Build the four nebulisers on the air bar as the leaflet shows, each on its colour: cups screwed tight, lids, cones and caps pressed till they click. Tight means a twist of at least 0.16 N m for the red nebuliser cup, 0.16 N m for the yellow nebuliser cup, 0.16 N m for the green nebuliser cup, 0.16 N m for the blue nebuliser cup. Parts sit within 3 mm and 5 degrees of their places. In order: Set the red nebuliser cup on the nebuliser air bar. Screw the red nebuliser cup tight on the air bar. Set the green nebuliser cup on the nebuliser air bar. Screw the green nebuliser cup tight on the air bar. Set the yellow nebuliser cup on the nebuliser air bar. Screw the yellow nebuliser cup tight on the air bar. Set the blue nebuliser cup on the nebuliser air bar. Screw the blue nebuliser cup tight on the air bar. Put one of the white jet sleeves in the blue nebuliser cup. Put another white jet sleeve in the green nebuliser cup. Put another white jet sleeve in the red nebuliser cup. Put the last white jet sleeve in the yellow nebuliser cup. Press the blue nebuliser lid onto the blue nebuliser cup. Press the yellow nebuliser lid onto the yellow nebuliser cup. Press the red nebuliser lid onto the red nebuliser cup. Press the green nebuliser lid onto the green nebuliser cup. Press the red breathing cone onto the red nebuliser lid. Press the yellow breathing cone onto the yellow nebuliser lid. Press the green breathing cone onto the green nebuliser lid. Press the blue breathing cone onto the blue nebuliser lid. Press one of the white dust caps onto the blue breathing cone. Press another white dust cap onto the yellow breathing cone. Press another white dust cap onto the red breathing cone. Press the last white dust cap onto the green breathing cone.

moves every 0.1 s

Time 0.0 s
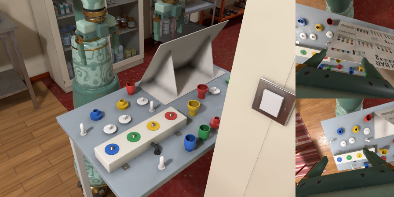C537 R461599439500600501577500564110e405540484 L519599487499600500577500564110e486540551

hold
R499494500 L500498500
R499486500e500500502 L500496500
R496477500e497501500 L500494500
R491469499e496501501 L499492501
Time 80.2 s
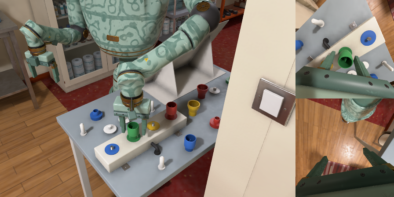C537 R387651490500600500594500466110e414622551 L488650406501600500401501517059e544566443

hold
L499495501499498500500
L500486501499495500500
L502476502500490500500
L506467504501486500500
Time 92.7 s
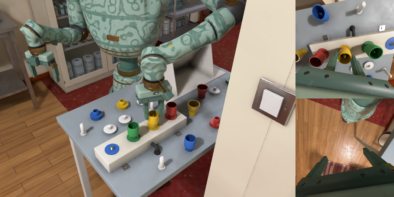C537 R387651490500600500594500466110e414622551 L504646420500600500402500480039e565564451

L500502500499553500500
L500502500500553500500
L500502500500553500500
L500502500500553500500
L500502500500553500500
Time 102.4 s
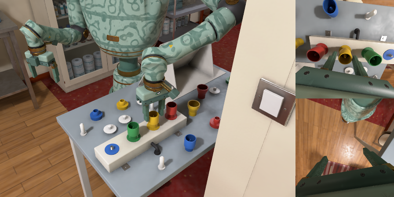C537 R387651490500600500594500466110e414622551 L505646420500600499420500439049e565563451

L500500500500446500500
L500500501500445500500
L500500501500446500500
L500500500500446500500e498496498
L500500500500445500500
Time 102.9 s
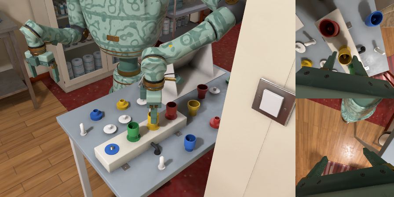C537 R387651490500600500594500466110e414622551 L505646421501600499510499401049e565563450

L500499500500445500500
L500499501500445501500
L499499500500446501500
L500500500500445500500
L500500500500446500500
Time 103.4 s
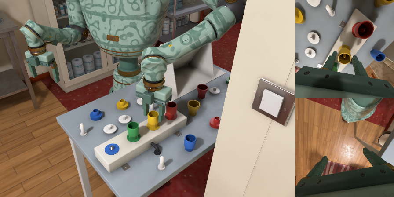C537 R387651490500600500594500466110e414621552 L505646420501600499591499458049e565562450

L500499501500446500500e499496498
L500499501500445501500
L500500500500446501500
L500500500500446500500
L500500501500446500500
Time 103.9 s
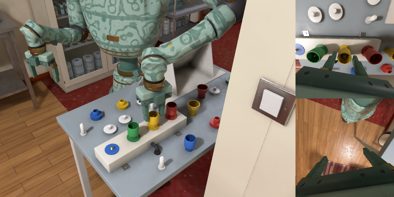C537 R387651490500600500594500466110e414622551 L505646420501600499583500556049e564561449

L500499501500448500500
L500499500500460500500
L500500500500473500500
L500500500500487500500
hold
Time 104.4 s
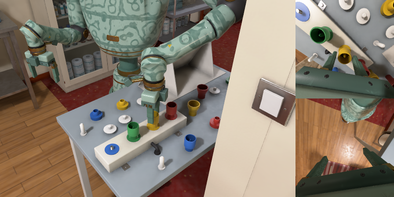C537 R387651490500600500594500466110e414622551 L505646420501600499533501594049e564561449

L500499501500500500500
L500500501500500500480
hold
hold
hold
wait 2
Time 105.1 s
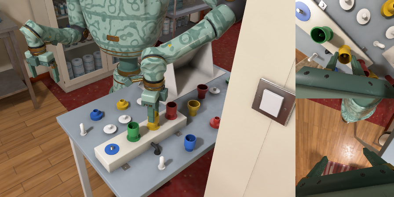C537 R387651490500600500594500466110e414622551 L504646420501600499533501594039e564561449

L500500501500515500500e499497499
L500501501500530500500
L500501501500542500500
L501501501500551500500
L501501501500555500500
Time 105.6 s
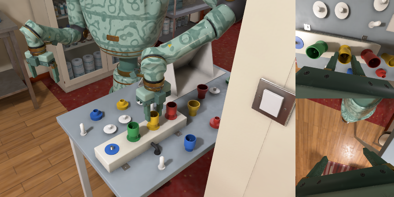C537 R387651490500600500594500466110e413621552 L504646420501600499586500552039e564561449

L501501501500555500500
L501501501500555500500
L501501501500555500500
L501501501500556500500
L501501501500556500500e499500499
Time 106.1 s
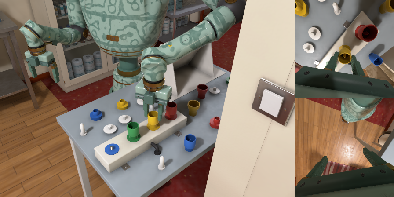C537 R387651490500600500594500466110e413621552 L504646420500600499588499452039e565562450

L501501501500555500500
L501501501500555499500
L501501501500555499500
L501501501500555500500
L501501501500556500500
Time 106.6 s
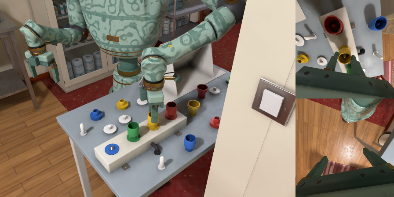C537 R387651490500600500594500466110e414622551 L504646420500600499504499400039e565563450

L501501501500555499500
L501501501500555499500
L501501500500556500500
L501501500500555500500e500499500
L501501500500555500500
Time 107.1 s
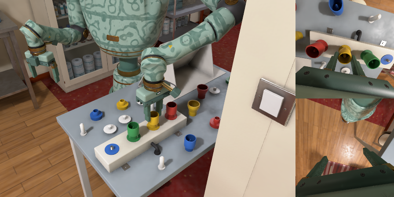C537 R387651490500600500594500466110e414622551 L504646421500600499416500445039e565564451

L501501500500555500500
L501501500499555500500
L501501500500556500500
L501501500500555500500
L501501500500555500500
